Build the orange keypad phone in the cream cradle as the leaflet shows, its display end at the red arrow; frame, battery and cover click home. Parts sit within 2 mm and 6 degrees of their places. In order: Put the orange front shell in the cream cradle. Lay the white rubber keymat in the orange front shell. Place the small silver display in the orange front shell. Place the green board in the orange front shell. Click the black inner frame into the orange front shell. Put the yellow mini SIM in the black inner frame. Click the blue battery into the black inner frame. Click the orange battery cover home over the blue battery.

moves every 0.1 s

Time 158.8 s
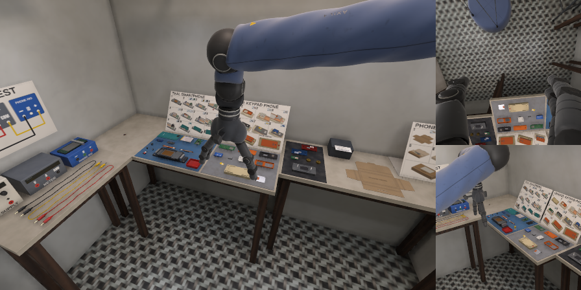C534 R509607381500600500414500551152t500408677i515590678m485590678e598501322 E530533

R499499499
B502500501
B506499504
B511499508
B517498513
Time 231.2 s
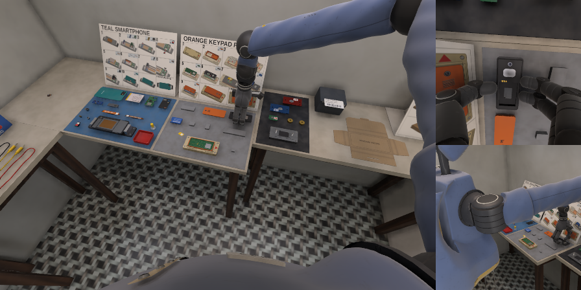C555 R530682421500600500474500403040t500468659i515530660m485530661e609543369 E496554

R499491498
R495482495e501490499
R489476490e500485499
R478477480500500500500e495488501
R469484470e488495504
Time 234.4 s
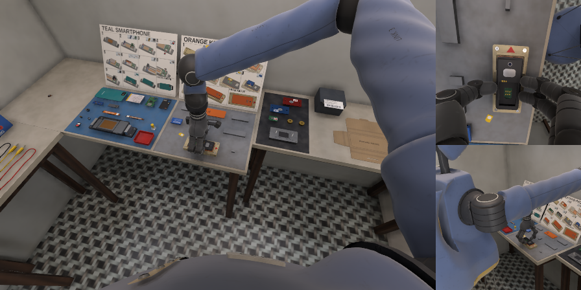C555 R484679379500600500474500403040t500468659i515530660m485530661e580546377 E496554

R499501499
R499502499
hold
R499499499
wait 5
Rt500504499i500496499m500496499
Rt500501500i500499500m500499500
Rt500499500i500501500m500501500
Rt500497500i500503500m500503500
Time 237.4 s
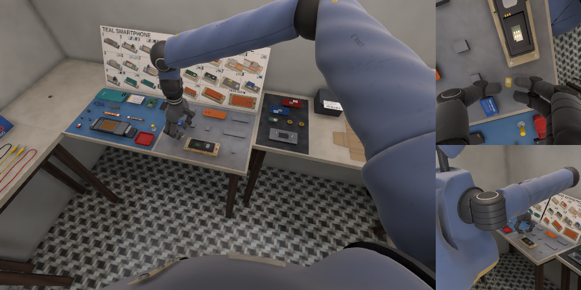C555 R461678397500600499440499420019t500478659i515519660m485519660e559551379 E496554

R497503501t500506496i500494497m500493497
Rt500501500i500499500m500499500
Ri500503501m500502501
R498500499m500503502
R498502499i500502501
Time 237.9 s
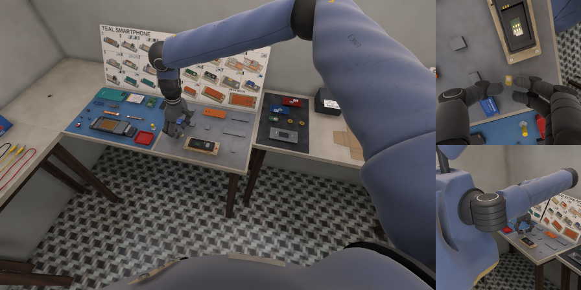C555 R460678398500600500439500421015t500480658i515518660m485518659e558551379 E496554

R499504499500499500500
R500505499
R499504500501498500500
R499504500
R499505499
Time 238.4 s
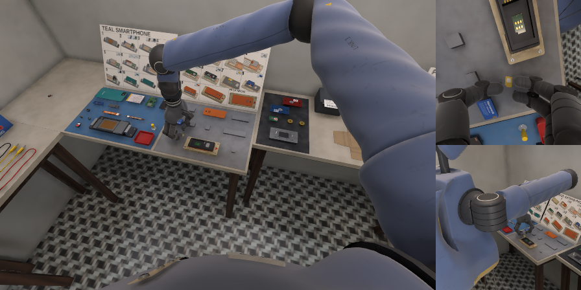C555 R460681398500600500441500419016t500480658i515519660m485518660e557552379 E496554

R499505499500499500500
R499505499
R499505499
R499504499
R499503499
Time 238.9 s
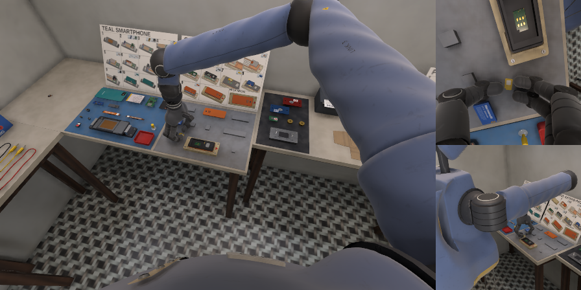C555 R460684398500600500442500419016t500480658i515519660m485518660e557554379 E496554

R500502499
R500502499
hold
R499501499
hold
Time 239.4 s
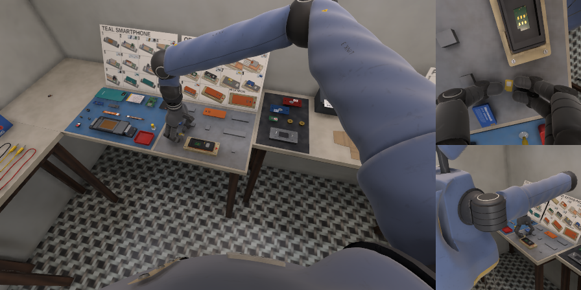C555 R460686398500600500442500419016t500480658i515519660m485518660e556555379 E496554

R499501499
R499499499
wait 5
Ri500501500
R500500499t500505500i500496500m500496500
Ri500495500m500495500
Rt500505500m500495500
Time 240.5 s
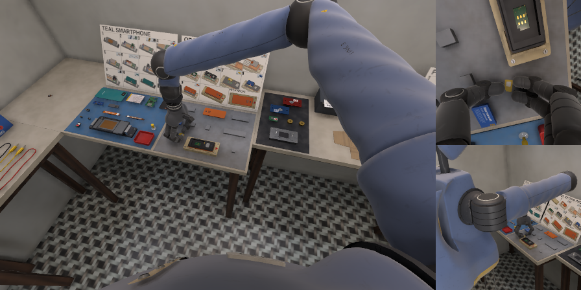C555 R460686398500600500442500419010t500483658i515516660m485516660e557555379 E496554

Rt500503500i500495500m500495500
Rt500499500i500499500m500499500
Rt500501499i500499499m500498499
Rt500502498i500498498m500498498
hold
Rt500503499i500497499m500497499
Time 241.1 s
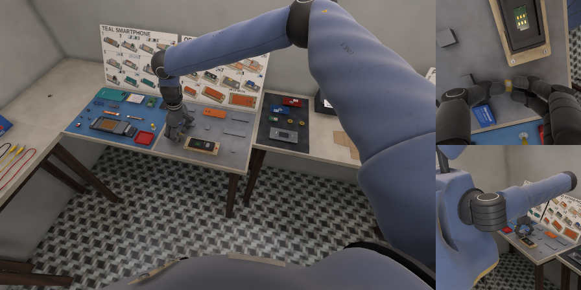C555 R460686398500600500442500419008t500484658i515514660m485514660e557555379 E496554

hold
R499496499
R499493499
R499488500m500497499
R500484499t500502499i500498499
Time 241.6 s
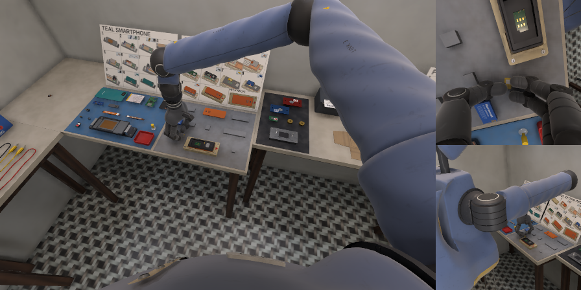C555 R460683398500600500442500419002t500487658i515512659m485511659e557554379 E496554

R499499499t500502501i500498501m500498501
Rt500503501i500496501m500496501
Rt500503501m500496501
Rt500499500i500499500m500499500
Rt500502499i500498499m500498499
Rt500503499i500498499
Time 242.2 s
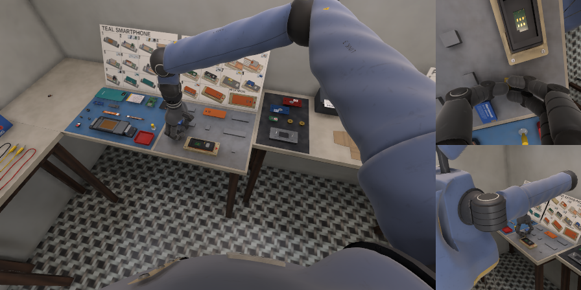C555 R460683398500600500442500419000t500489658i515508660m485508660e557554379 E496554

Rt500501499i500500499m500500499
R500498499t500494500i500506500m500506500
Rt500489502i500511501m500511501
R499498499t500490501i500511501m500511501
hold
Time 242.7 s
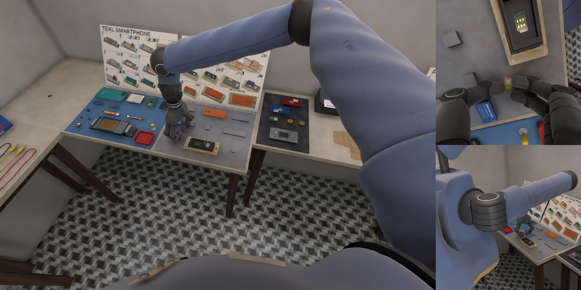C555 R460683398500600500442500419009t500483659i515515660m485514660e557554379 E496554

Rt500497500
Rt500499500i500501500m500501500
R500500499500501500500t500498500i500501500m500502500
R500502499500503500500i500501500
R500503499t500499500
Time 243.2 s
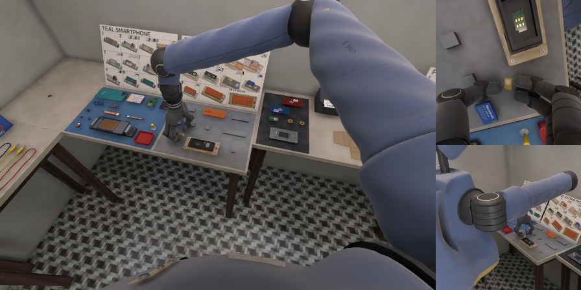C555 R460684398500600500440500420020t500478658i515520660m485520660e557555379 E496554

R500503499
R500502499
R499501499
R499500499
R499500499
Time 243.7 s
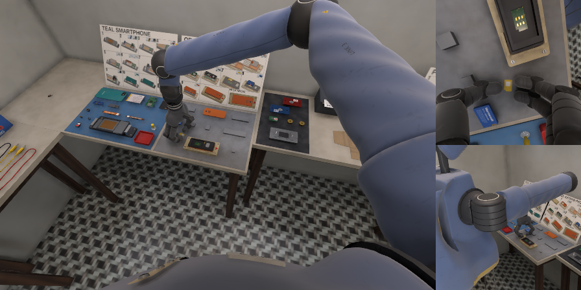C555 R460685398500600500440500420020t500478658i515520660m485521660e557556379 E496554

R499501499
hold
R499500499
R500499499
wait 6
R499500499
hold
hold
Rt500505500i500495500m500495500
hold
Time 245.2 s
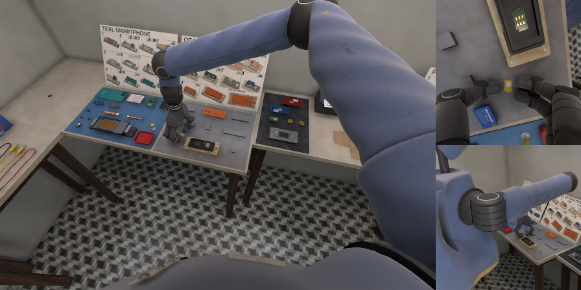C555 R460686398500600500440500420018t500479658i515519660m485520660e557556379 E496554

Rt500505500m500495500
Rt500503500i500495500m500495500
Rt500503500m500495500
Rt500503500i500495500m500495500
Rt500500499i500499500m500500499
